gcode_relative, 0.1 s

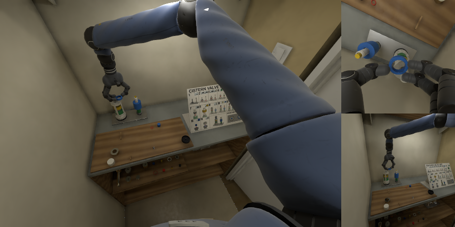R 857 182 1032, 4 5 -100, -43 90 2, 30, tips 0 -28 159, 15 28 160, -15 19 158. Camera 139 -18 1540, 70 -14 -70, -19 -98 0

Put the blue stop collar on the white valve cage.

G91 G1 X7.4 Y10.5 Z2.5 A0.0 B0.0 C0.0 S14.8
